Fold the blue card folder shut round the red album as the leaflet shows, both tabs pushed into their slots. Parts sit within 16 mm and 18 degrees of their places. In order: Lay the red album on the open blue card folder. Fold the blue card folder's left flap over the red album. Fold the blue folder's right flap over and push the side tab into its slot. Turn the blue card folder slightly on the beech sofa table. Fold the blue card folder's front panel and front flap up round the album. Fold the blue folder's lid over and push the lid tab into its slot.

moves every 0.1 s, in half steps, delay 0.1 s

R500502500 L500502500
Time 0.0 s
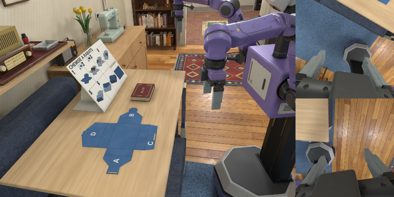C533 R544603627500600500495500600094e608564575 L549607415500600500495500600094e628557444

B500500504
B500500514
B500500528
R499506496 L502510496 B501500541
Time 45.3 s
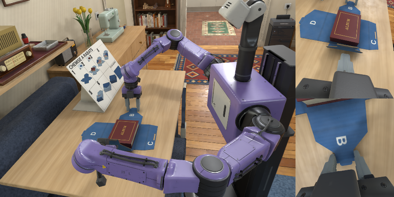C533 R468667489498599486401501515045e529597555 L456648401511566575599500485000e532619343

R501486499479500504500 L506484544503500500500
R502458493466500505500e531526548 L510474584504502499500e490494515
R500428486460500507500 L516472619504502499500e486494524
R499414473459500506500 L521490637506500497500
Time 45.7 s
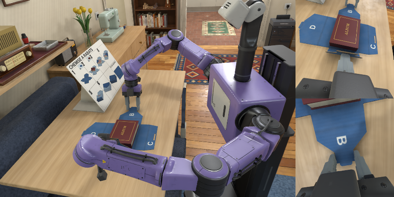C533 R469664489497597476401501515046e532599559 L456645407511565575599500485000e531618344

R496412457459500506500 L521516631507500499500
R493418443462500506500 L522542614
R490426430464500506500 L518560593
R488440420474500505500 L513562567
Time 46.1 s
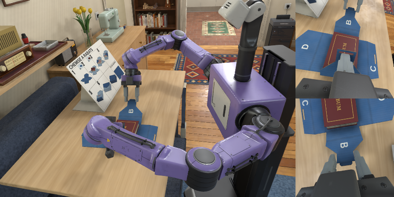C533 R468648483494588453401501515046e536601563 L460645430512562577599500484000e527618349

R487456410 L509556541
R488474402493500501500 L504542519
R486492395
R488512393e453486432
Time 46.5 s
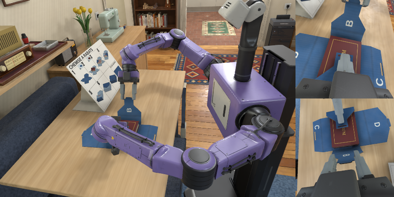C533 R466637469492582444401501515046e532597557 L462653439512562577599500485000e526621351

R488530396e451494430
R489544406e455502435
R488558420e461508444
R491566443
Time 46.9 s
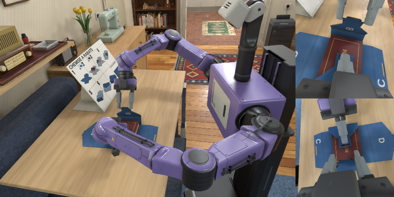C533 R464639451492582443401501515046e524594545 L461654439512562578599500485000e526621351

R493568466
R495566483
R496560490
R496548487
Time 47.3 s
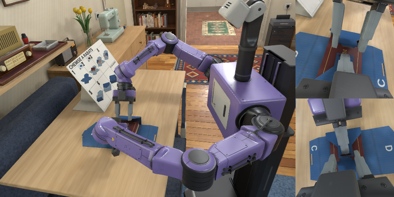C533 R462647443492582443401501515045e519597540 L462654439512562578599500485000e526621351

R495532480
R498518480
R498502486
R500494494
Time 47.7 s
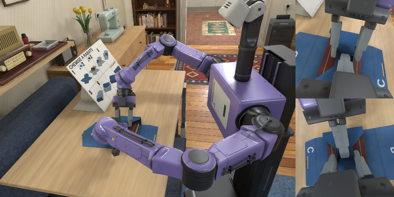C533 R462653440492582443401501515045e518598537 L462654439512562578599500485000e526621351

R500490500
R500492503
R501492504
R501492501
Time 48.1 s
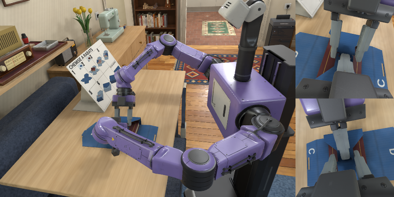C533 R462651440492582443401501515045e518597537 L461654439512562578599500485000e526621351

R500494494
R499498487
R498500483
R498504483
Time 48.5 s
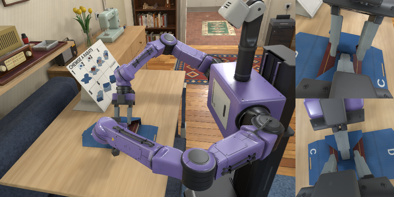C533 R461649440492582443401501515045e518596536 L461654439512562578599500485000e526621351

R498508483
hold
R499510493
R500510500
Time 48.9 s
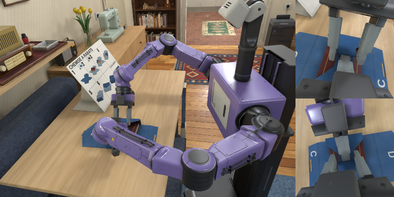C533 R461649437492582443401501515045e517596534 L461654439512562577599500485000e526621351

R501508510
R504510519
R505516523 L500508497
R504522519e502512520 L499508493
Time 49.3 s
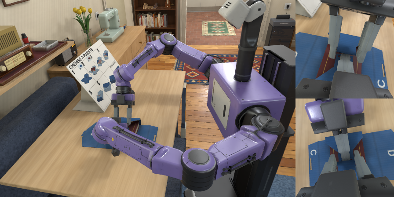C533 R461649439492582443401501515045e518596535 L462654439512562578599500485000e526621351

R503526509 L498508489
R500524500
hold
L500508497
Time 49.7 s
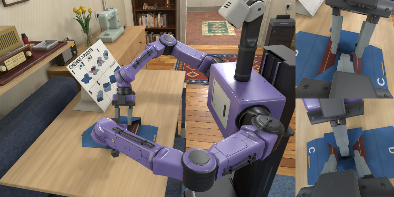C533 R462651440492582443401501515045e518598538 L461654438512562578599500485000e526621351

hold
hold
hold
R500510494500502500500
R500514492500504500500
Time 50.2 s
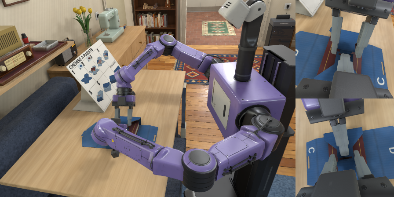C533 R462651440492582443401501515045e518598537 L461654437512562578599500485000e526621351

R500514492
R500514494500504500500
R500516497
R500518497
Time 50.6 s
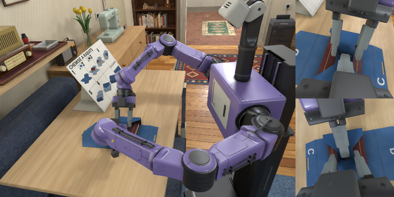C533 R461652439491582443401501516045e517598536 L461654437512562578599500485000e526621351

R500516497
R499514496 L500508503
R499514496 L502502514500502500500e494508508
R500516497 L505498528500504500500e492502515
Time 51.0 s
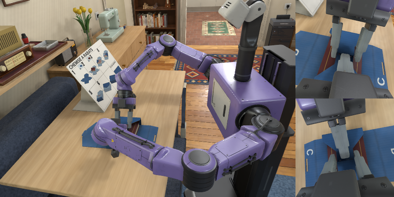C533 R461654439491582443401501517045e517598536 L461654437512562578599500485000e526621351

L506498536e488502519
L506502536e491498517
R500508500 L503512524e497500508
R500508500500500500511 L504520513
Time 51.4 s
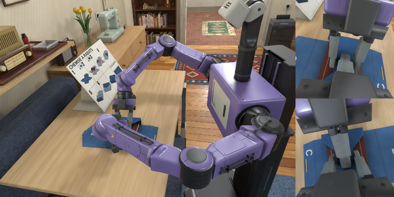C533 R461655438491582443402501517045e517598536 L462653443514562577599500483000e524622353

L501520504
hold
hold
R500510500501500499500 L499510499
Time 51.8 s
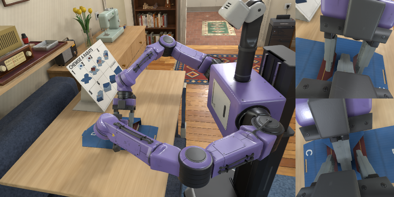C533 R461655438491582443401501517056e517599536 L462654444513562578599500483000e524622354

R500516503509500497500 L496498487500500500500
R501520507516500496500 L494484473
R501520510528500495500 L490464446
R504518510538500494500 L491456429
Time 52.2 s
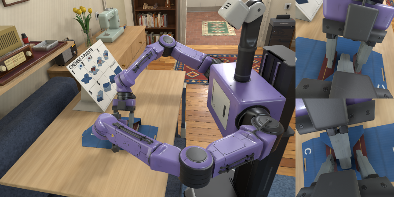C533 R461656439492585448402501517056e517598534 L462652442513562578599500483000e525621353

R503516509531500495500 L492468442
L497488467
R500510503507500499500 L497502491
hold
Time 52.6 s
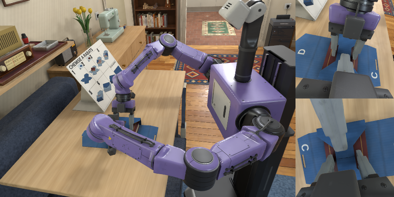C533 R462657440494593462402501517056e516594526 L461646433513562578599500483000e527619350

hold
L501508499
hold
hold
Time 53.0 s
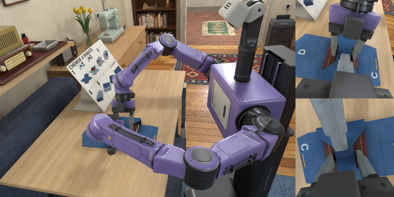C533 R462657440494593463402501517056e516594526 L460645433513562578599500483000e527618350

R500510500
R501510499
hold
hold
hold
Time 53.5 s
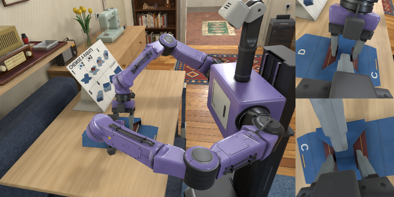C533 R462658440494593463402501517056e516594526 L460646433513562578599500483000e527618350

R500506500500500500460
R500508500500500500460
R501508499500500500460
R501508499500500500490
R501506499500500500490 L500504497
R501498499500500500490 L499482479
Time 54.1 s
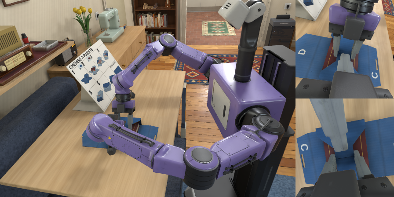C533 R462658440494593463402501517045e516594526 L460646433513562578599500483000e527618350

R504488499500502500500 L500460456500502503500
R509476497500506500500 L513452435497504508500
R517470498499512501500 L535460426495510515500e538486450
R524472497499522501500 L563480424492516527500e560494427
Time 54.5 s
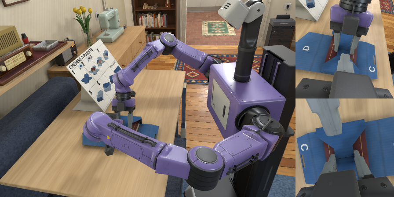C533 R463655440494593464402501519045e517592525 L461639425513563577598503482000e529616348

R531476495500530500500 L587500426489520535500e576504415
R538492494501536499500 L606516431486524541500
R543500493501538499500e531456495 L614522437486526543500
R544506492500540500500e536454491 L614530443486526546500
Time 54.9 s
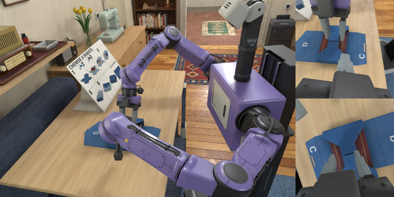C533 R467650439488593465406501534046e522585526 L473637414508569572594518472000e541616334

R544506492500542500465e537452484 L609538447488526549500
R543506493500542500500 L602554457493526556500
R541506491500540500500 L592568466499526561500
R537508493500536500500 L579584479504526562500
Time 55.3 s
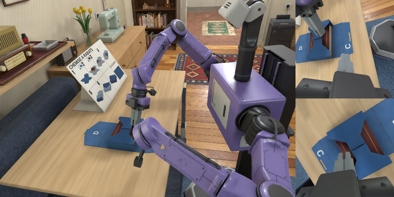C533 R476650437479593469419501559000e528577524 L494643404494574567577546456000e561620321

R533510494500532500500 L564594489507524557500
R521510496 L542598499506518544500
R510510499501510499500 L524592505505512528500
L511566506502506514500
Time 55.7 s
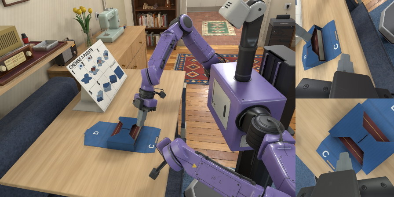C533 R481650436474593473430501571000e535570519 L504657402480568571552569449000e583626316

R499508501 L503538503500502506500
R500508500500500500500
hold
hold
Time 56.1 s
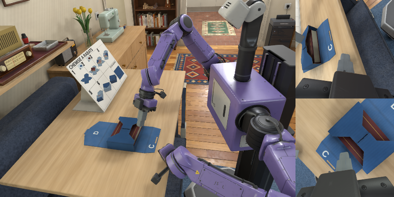C533 R481650436474593474431501572000e535569518 L505663403478566572548571449000e586627316

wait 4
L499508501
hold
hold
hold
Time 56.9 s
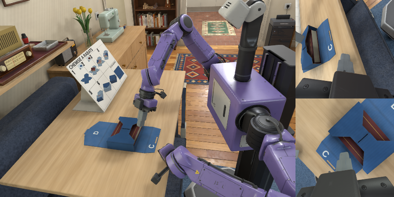C533 R481650436474593474431501572000e535569518 L505663403479566572548571449000e586627316

R487508501503488497532
R474510502509474495540
R460512507512460492540
R453516508514454492519
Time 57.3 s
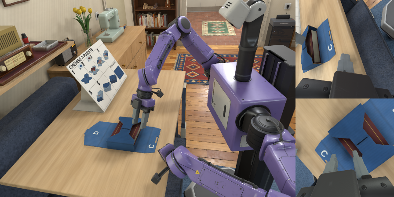C533 R478650436478594474424500565049e533572519 L505663403478566572548571449000e586627316

R449518510516450491500
R446522510516448491500
R449526510516448491500
R454526510514454492500e458556473
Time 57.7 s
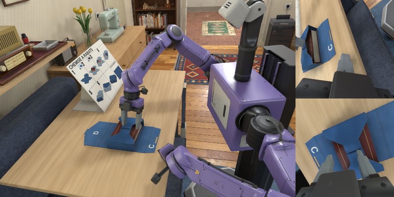C533 R469652438491597479408500540058e523581518 L505663403478567571549571449000e586627316

R470522506510470496500
hold
hold
R500506500
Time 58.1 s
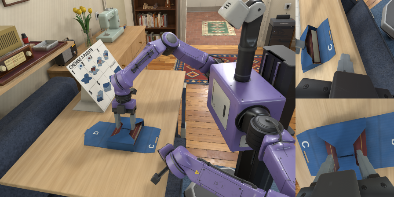C533 R464654439497598483403501524058e518588514 L505663403478567571549571449000e586627316

R500506500500500500500
hold
hold
hold
R500520503
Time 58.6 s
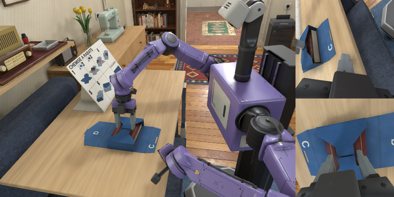C533 R464654439497598483403501523058e518588514 L505663403479567572549571449000e586627316

R500532503
R500536503
R500530503
R500522503
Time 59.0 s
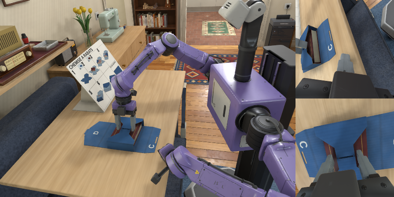C533 R464657439497598483403501523058e517589514 L505663403479567572549571449000e586627316

hold
hold
R500508500500500500493
hold
